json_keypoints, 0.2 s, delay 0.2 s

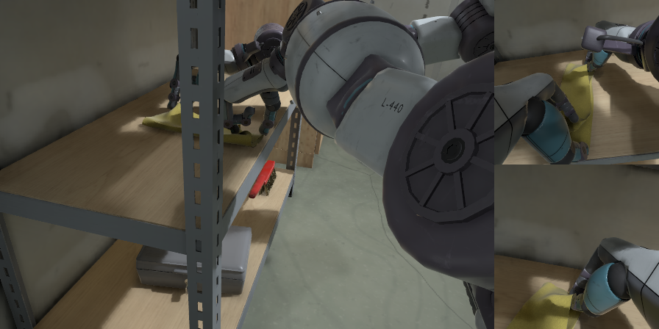R 728 -235 486, 40 37 -84, 92 -16 37, 0, tips 19 47 154, 26 63 155, 9 56 79. L 540 -179 477, 2 -38 -92, -98 -20 7, 23, tips 21 -28 153, 23 -88 155, 9 -55 92. Camera 359 517 757, 22 -86 -45, -96 -27 4
{"right": {"points": [679.4, -279.9, 585.8, 718.4, -233.4, 481.8, 736.7, -236.6, 489.2], "thumb": [18.6, 47.3, 154.1], "index": [25.5, 62.9, 154.7], "middle": [8.8, 56.3, 78.6]}, "left": {"points": [537.3, -133.3, 587.6, 518.9, -183.8, 478.2, 560.4, -175.1, 475.5], "thumb": [21.2, -28.4, 153.0], "index": [22.5, -87.8, 155.0], "middle": [8.9, -54.9, 92.5]}}

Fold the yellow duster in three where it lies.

{"right": {"points": [679.5, -279.7, 585.9, 718.5, -233.3, 481.9, 736.8, -236.5, 489.3], "thumb": [22.7, 68.3, 147.4], "index": [28.4, 45.0, 147.9], "middle": [8.8, 56.4, 78.6]}, "left": {"points": [521.5, -138.0, 587.3, 500.7, -188.3, 478.3, 542.4, -181.2, 475.3], "thumb": [21.1, -28.6, 153.0], "index": [22.4, -87.6, 154.9], "middle": [8.9, -54.9, 92.6]}}
